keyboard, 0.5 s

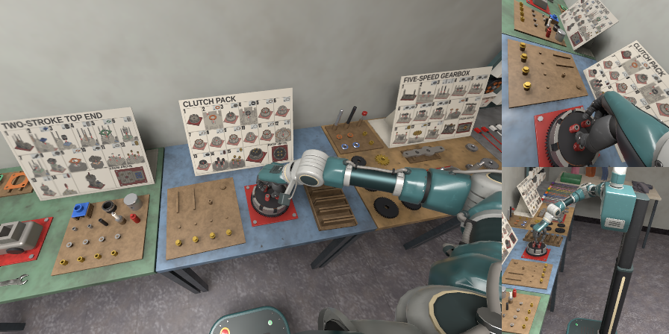R 55 613 360, 0 100 1, -82 -1 57, 14, tips 15 26 125, 15 67 126, 7 43 74, -10 40 66, -21 39 60. Base. Head -11 53. Camera 1528, 0 80 60, 100 0 0

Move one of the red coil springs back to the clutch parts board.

> f27 s1 q1 x1
